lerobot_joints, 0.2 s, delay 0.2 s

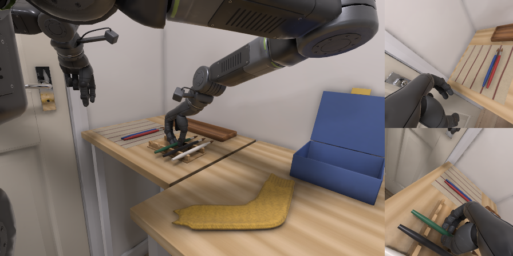R joints 38 86 -62 109 94 -32 -25, 383 -383 27, 0 0 -100, 79 61 0, 8, tips 15 34 125, 24 57 125, 6 56 125, -10 41 61, -22 40 56. L joints 91 -3 -93 94 53 -94 100, 431 -127 154, 0 0 -100, -100 -5 0, 38, tips 15 -21 124, 24 -73 125, 6 -73 125, -10 -40 66, -21 -39 60. Torso joints 327. Base. Camera -242 -285 273, 93 -22 -30, -22 -97 3
{"right_j1.pos": 37.8, "right_j2.pos": 86.5, "right_j3.pos": -61.7, "right_j4.pos": 108.6, "right_j5.pos": 94.4, "right_j6.pos": -32.2, "right_j7.pos": -25.1, "right_grip.pos": 8, "right_thumb_x.pos": 15.0, "right_thumb_y.pos": 33.6, "right_thumb_z.pos": 124.5, "right_index_x.pos": 24.0, "right_index_y.pos": 56.9, "right_index_z.pos": 125.0, "right_middle_x.pos": 6.1, "right_middle_y.pos": 56.5, "right_middle_z.pos": 125.1, "right_ring_x.pos": -10.1, "right_ring_y.pos": 40.9, "right_ring_z.pos": 61.3, "right_little_x.pos": -21.6, "right_little_y.pos": 40.5, "right_little_z.pos": 55.6, "left_j1.pos": 90.5, "left_j2.pos": -2.6, "left_j3.pos": -92.7, "left_j4.pos": 94.2, "left_j5.pos": 52.8, "left_j6.pos": -93.7, "left_j7.pos": 99.6, "left_grip.pos": 39, "left_thumb_x.pos": 15.1, "left_thumb_y.pos": -20.6, "left_thumb_z.pos": 124.1, "left_index_x.pos": 23.6, "left_index_y.pos": -73.5, "left_index_z.pos": 125.0, "left_middle_x.pos": 6.4, "left_middle_y.pos": -73.2, "left_middle_z.pos": 125.2, "left_ring_x.pos": -9.9, "left_ring_y.pos": -40.0, "left_ring_z.pos": 66.3, "left_little_x.pos": -21.4, "left_little_y.pos": -39.2, "left_little_z.pos": 59.8, "t1.pos": 327.3, "forward.pos": 0.0, "left.pos": 0.0, "turn_left.pos": 0.0}

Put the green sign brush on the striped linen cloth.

{"right_j1.pos": 40.1, "right_j2.pos": 84.7, "right_j3.pos": -60.1, "right_j4.pos": 108.8, "right_j5.pos": 91.2, "right_j6.pos": -37.0, "right_j7.pos": -20.9, "right_grip.pos": 0, "right_thumb_x.pos": 15.6, "right_thumb_y.pos": 38.3, "right_thumb_z.pos": 123.4, "right_index_x.pos": 23.7, "right_index_y.pos": 55.3, "right_index_z.pos": 124.5, "right_middle_x.pos": 6.0, "right_middle_y.pos": 54.2, "right_middle_z.pos": 124.0, "right_ring_x.pos": -10.2, "right_ring_y.pos": 40.7, "right_ring_z.pos": 61.4, "right_little_x.pos": -21.2, "right_little_y.pos": 40.4, "right_little_z.pos": 55.4, "left_j1.pos": 90.6, "left_j2.pos": -2.6, "left_j3.pos": -92.7, "left_j4.pos": 94.2, "left_j5.pos": 52.8, "left_j6.pos": -93.7, "left_j7.pos": 99.6, "left_grip.pos": 39, "left_thumb_x.pos": 15.1, "left_thumb_y.pos": -20.6, "left_thumb_z.pos": 124.1, "left_index_x.pos": 23.5, "left_index_y.pos": -73.0, "left_index_z.pos": 125.1, "left_middle_x.pos": 6.5, "left_middle_y.pos": -73.2, "left_middle_z.pos": 125.1, "left_ring_x.pos": -9.9, "left_ring_y.pos": -40.4, "left_ring_z.pos": 66.1, "left_little_x.pos": -21.4, "left_little_y.pos": -39.4, "left_little_z.pos": 59.3, "t1.pos": 327.3, "forward.pos": 0.0, "left.pos": 0.0, "turn_left.pos": 0.0}
